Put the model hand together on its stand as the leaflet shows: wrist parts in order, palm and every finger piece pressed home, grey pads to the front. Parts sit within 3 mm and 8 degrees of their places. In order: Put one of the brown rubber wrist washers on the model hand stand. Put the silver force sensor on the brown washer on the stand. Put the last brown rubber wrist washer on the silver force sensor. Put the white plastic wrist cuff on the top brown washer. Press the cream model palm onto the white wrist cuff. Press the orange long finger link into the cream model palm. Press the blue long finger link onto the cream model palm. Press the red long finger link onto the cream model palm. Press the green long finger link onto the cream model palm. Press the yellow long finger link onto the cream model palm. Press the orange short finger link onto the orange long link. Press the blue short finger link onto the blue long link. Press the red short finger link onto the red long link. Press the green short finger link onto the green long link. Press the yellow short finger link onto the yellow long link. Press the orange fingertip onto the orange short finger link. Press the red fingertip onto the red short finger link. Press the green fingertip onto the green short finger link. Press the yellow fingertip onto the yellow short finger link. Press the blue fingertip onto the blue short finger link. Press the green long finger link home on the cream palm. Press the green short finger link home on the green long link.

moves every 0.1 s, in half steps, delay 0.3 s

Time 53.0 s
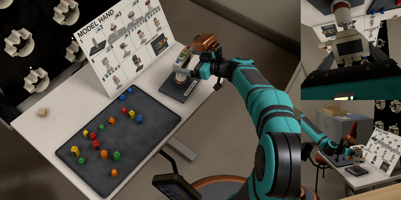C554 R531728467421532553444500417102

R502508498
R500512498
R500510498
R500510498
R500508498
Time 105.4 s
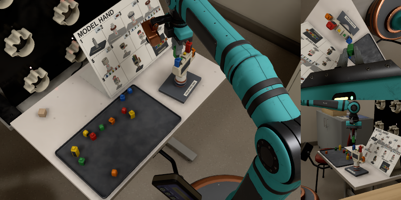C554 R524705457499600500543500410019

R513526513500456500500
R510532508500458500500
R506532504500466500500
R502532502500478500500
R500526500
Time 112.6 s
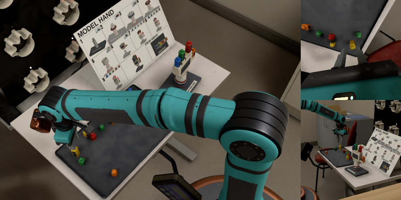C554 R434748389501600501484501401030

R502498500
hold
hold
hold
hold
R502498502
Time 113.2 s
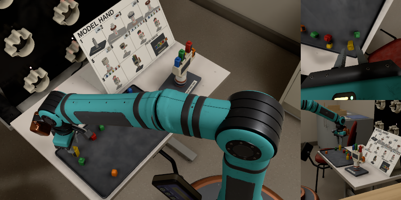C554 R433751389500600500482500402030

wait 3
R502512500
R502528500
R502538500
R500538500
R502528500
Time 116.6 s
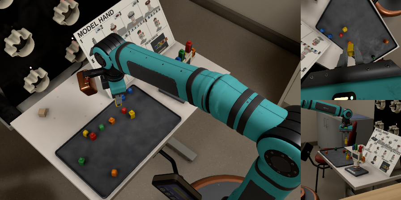C554 R475725423499600500529500404019

R600436580502470498500
R602438580502472498500
R602438580500472498500
R604438580500472498500
R604440580500470498500
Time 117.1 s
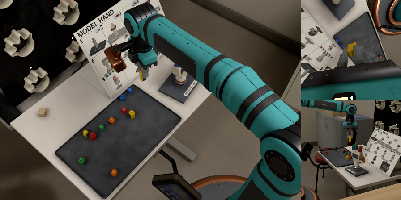C554 R496712440499600500550500413019

R604440580502470498500
R601446578502470498500
R591482572502466498500
R577524561502464498500
R550566538500472498500
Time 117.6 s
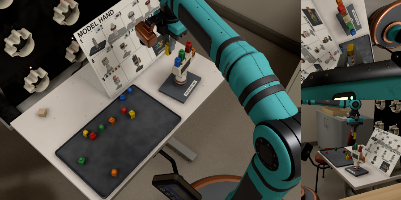C554 R519699458499600499568500426019

R523584517500484498500
R506574502
R500552498
R500530498
R500518498
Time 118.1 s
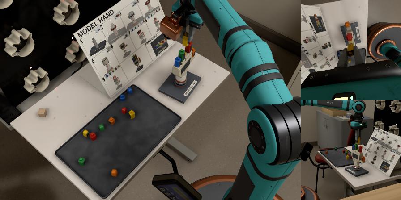C554 R533705470500600499582500443019

hold
hold
hold
hold
hold
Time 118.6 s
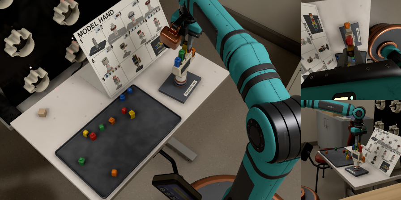C554 R533713470500600500582500443019

hold
R500496494
hold
hold
R502498498
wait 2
R502500498502502500500
R502502498
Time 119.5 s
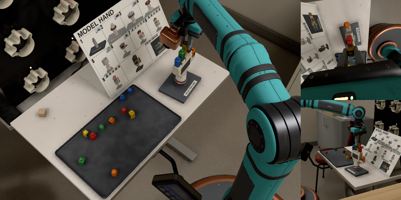C554 R533713469500600500582500443019

R502506498
R500506498
R500508498
R500510498
R502512498
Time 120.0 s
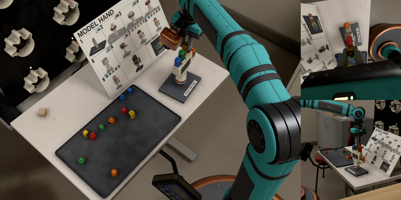C554 R533714469500600500582500443019

R502510498
R502506498
R502506498
R502504498
R502502498
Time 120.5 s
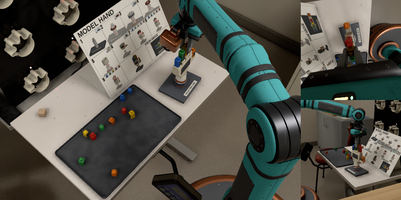C554 R533716469500600500582500443019

R502500496
hold
R502498496
hold
hold
R502498498500500500514
R502498498500500500510
hold
hold
R500498496
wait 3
R500480498500502500500
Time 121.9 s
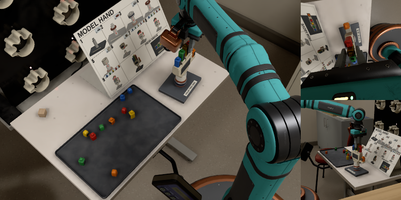C554 R533716469500600500582500443029

R500462498500506502500
R496436492498518504500
R489424486496530504500
R477426479496540506500
R465442472494544506500
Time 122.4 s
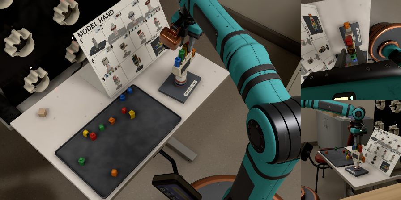C554 R533713469499600500581501441029

R448472462494546508500
R436498455494546508500
R424528445494544508500
R413548438494544508500
R407562434494544508500
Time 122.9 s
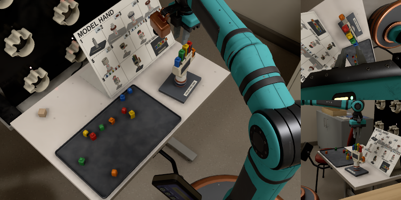C554 R526701464494600497559501419029

R405566430496546510500
R407566430496546510500
R407566432499546512500
R405568434499544512500
R403568432501544512500
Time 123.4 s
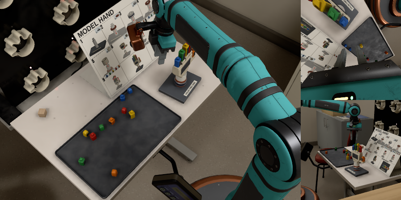C554 R506713451488599497527500404029

R403568432501544512500
R405568434501546512500
R407570438503546512500
R407572438502546510500
R415578442502544510500
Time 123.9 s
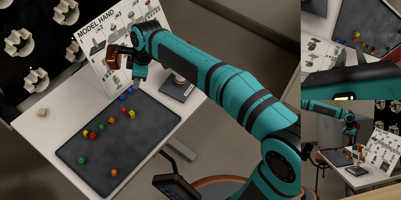C554 R485728436480598502493500400029

R426584449503544512500
R448588464505540512500
R467584477504536510500
R483566489502526506500
R494544494502514504500
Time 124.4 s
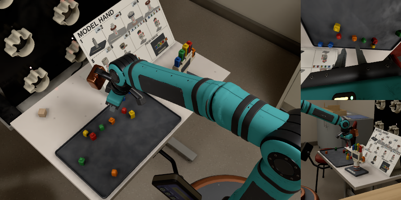C554 R466745424475596511459500409029

R500522498
hold
R502500500500500500500
hold
hold
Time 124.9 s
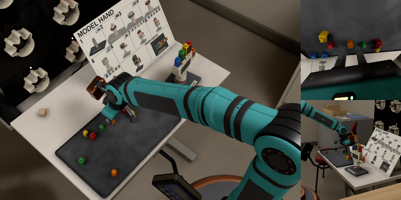C554 R463757422474595517446500416029

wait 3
R500498500
hold
hold
R502498500
hold
hold
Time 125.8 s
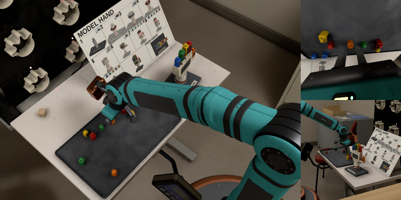C554 R463757422474595517446500416029

R502512498
R500524498
R500534498
R500532498
R502524498
R502514500
R502506500
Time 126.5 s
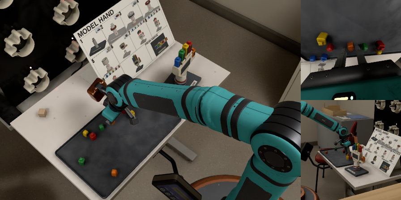C554 R463761423474595517446500416029

hold
hold
R500498498500500500481
hold
hold
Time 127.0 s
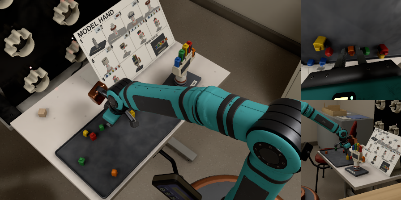C554 R463764423474595517446500416029

hold
R502490500
R502474500500498500500
R508448504500490500500
R516418509500476500500
R535402523500466502500
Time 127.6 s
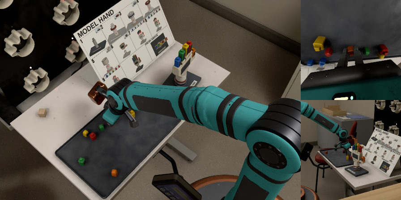C554 R463764423474595517446500416018

R556402538500460502500
R572414553500458500500
R581424565500460500500
R587432568500460498500
R591434570500460498500
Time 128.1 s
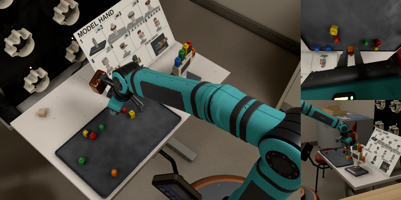C554 R468748426471595512462500407018

R591436568500460498500
R591436568500460500500
R591436568500460498500
R591434570500460498500
R593434570500460498500
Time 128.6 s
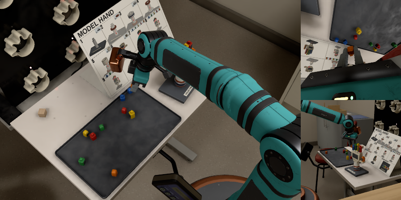C554 R487733441469595502493500400018

R593436568500460498500
R595436568500462498500
R593436568500462498500
R593438568500460498500
R593438568500460498500
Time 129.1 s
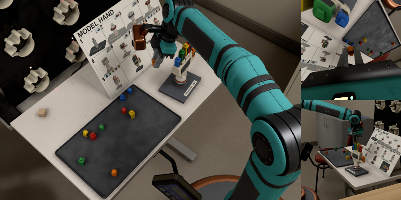C554 R507719456469595493523500403018

R591444568500460498500
R589454566500458498500
R583478558500456498500
R570508547500454498500
R554544534500454498500
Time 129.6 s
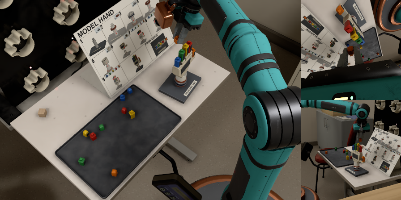C554 R527705472473595484551500414018

R535578523500456498500
R521596513500466498500
R510596504500480500500
R504578500
R502556496
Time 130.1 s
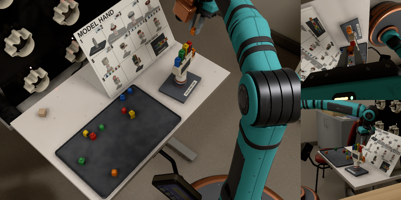C554 R541709482480595476577500436018

R502534496
R502518498
hold
R500502498
hold
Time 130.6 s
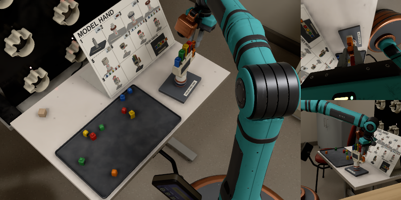C554 R542725483482595474583500444018

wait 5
R500496496
hold
hold
hold
R500498498
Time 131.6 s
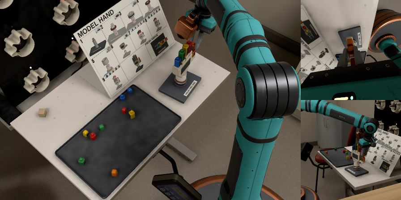C554 R542727483482595474582500443018

R500500498
R500504498
R502506498
R502508498
R502510498
R500510498
R500510498
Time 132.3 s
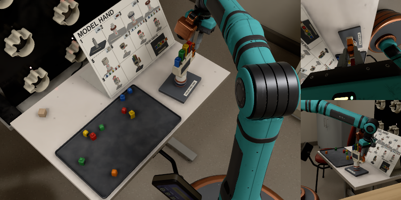C554 R542727483482595474582500443018

R500506496
hold
R500502496
R502500496
R502498496
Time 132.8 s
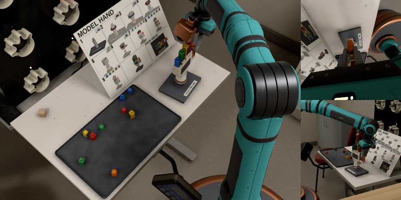C554 R542729483482595475582500443018

R500496496
hold
hold
R500496496500498500515
R502496496500498500510
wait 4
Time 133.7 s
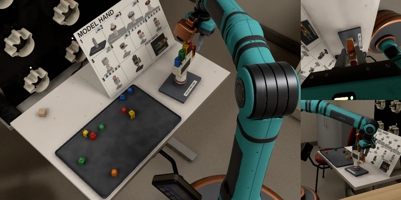C554 R542729482483595475583500444028

R500482498
R500462498
R500428498
R500400496
R492384492504492498500
R477386485510482496500
R445424470514476493500
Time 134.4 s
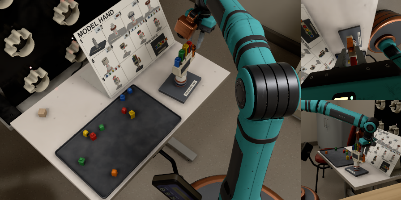C554 R542724482483595474583500444028

R416468456516474491500
R396508446516474491500
R391528445514474493500
R391536443514474495500
R391538443514476495500
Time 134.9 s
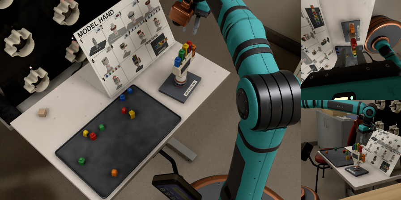C554 R534705478489597480589501455028

R389538443514476497500
R391536445514476497500
R390536445514476499500
R390538445514476499500
R392546447516474499500
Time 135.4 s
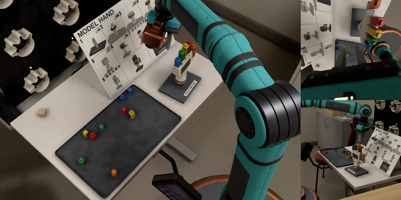C554 R510712466497599489596499473028

R398556448518472501504
R410574456520470501500
R424590463518470503497
R443608474518472503500
R459616482516474503500
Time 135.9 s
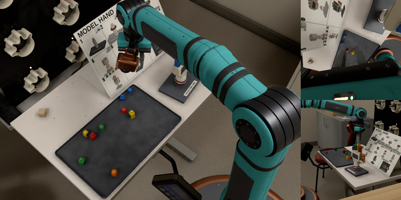C554 R485722455501600500600499492032

R476614489514476501500
R488602495512480501500
R496576498508488502500
R500548498504494502500
R500522498
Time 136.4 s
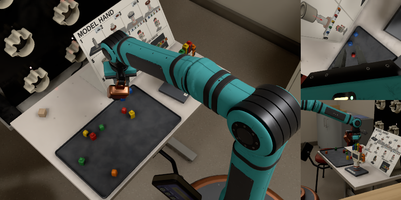C554 R473745450498599513599500513029

hold
hold
hold
R502508498
R502520498
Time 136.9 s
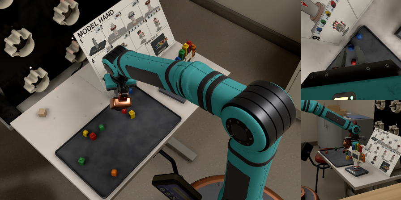C554 R472757449497599517598500519029

R502526498
R500524498
R500518498
R500512498
hold
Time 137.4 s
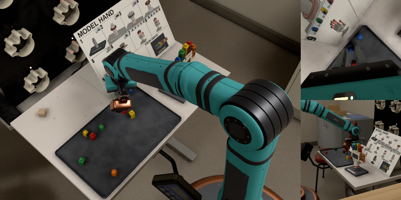C554 R472760449497599517598500519029

hold
hold
R502496498500500500480
hold
hold
hold
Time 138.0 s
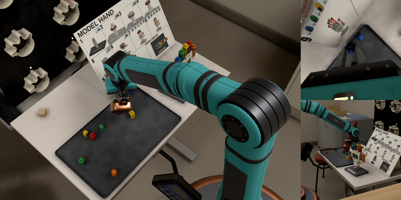C554 R472763449497599517598500519029

R500490498
R500474498
R508446500502508500500
R520414501500520500500
R540394504500530500500
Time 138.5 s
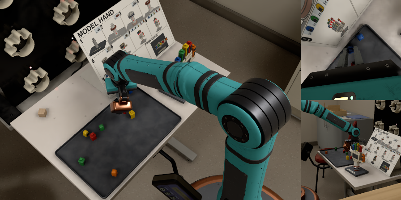C554 R472762449497599516598500519018

R562390507500536500500
R583398512500536500500
R595404514500536500500
R601410516500536498500
R603410516502536498500
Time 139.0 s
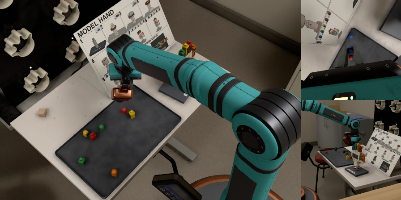C554 R480743451499599517600501501018

R605410515502536498500
R605410515500536498500
R605410515500536498500
R605412515500534498500
R599424514500534498500
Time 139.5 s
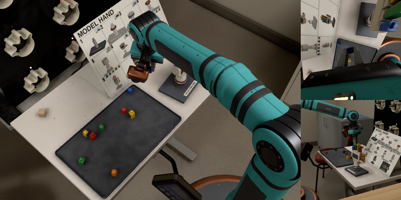C554 R502723454504599517596501474018

R587450512500536498500
R562482509500530498500
R534508505502520498500
R514518499502510500500
R504518498
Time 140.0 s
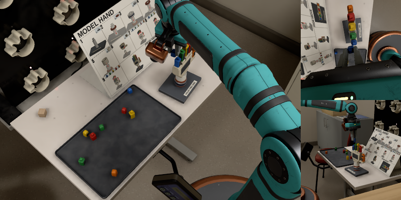C554 R523708458508599514586500449018

R500510498
R500504498500500500500
hold
hold
hold
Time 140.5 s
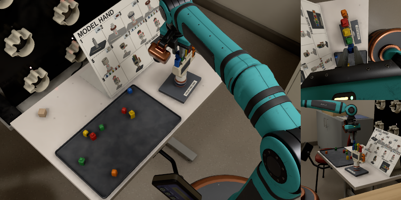C554 R526711458509598514583500444018

hold
R500500498
R500504498
R500508498
R502510498
R502510498
R502510498
R500508498
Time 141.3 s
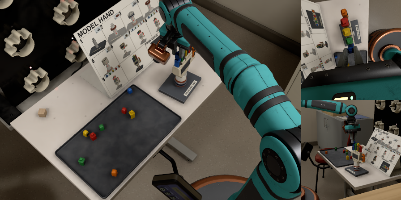C554 R525712458510599514583500444018

R500506498
R500506498
R500502498
R500500498
R500498498
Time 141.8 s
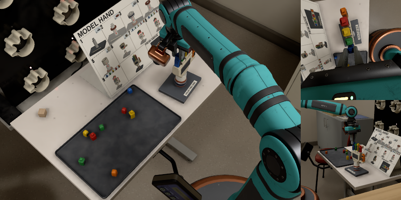C554 R525714458510598514583500444018

hold
hold
R500496498500500500514
R500496498500500500510
hold
R502498498
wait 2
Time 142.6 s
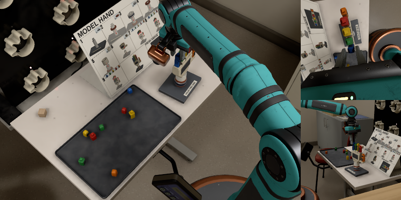C554 R525714459510599514583500444028

hold
R502480496
R500464496500498500500
R490452490498488502500
R473456481496476502500
R446484462496466502500
R422516445496460502500
R403542434496456502500
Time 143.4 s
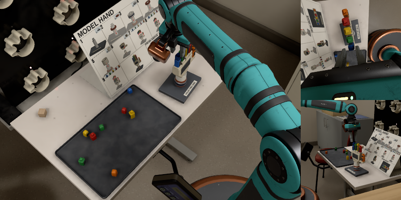C554 R524708458509599514585500447028

R397554430494454502500
R395556430494454502500
R397558428494454502500
R397558428494454502500
R397558428492454502504
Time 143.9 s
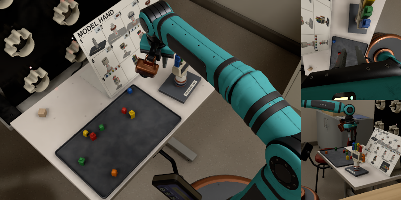C554 R506714446504599512597499476028

R397558428492454502500
R399560428492454500497
R399560428494454500500
R399562428494454500500
R399560428494454500500
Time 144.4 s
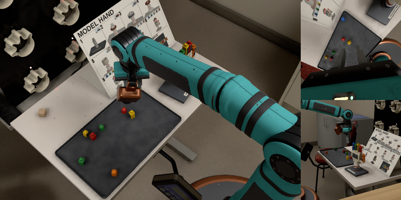C554 R483727431500600508599499510032

R399562428492454500500
R401564428492456498500
R405566432494458498500
R421566443496460498500
R442564458496464500500
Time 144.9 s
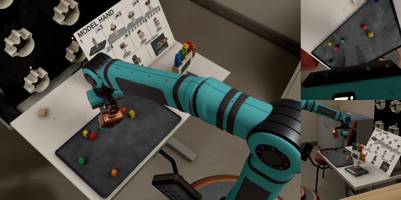C554 R461741415499600504590499544029

R469550475496474500500
R487534489496484500500
R498518496
hold
hold
